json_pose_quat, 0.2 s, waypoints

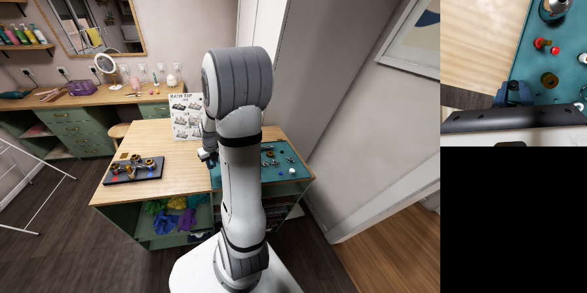R 435 -106 79, -1 0 -100, -3 -100 0, 21. Base. Head -31 43. Camera -5 107 657, 63 -38 -68, -51 -86 0
{"arm": {"position": [0.435, -0.106, 0.079], "rotation": [0.002, 1.000, -0.014, -0.006], "gripper": 0.021}, "base": [0.000, 0.000, 0.000], "head": [-0.539, 0.745]}

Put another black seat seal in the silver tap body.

{"arm": {"position": [0.471, -0.064, 0.084], "rotation": [-0.001, 1.000, -0.014, -0.005], "gripper": 0.013}, "head": [-0.537, 0.745]}
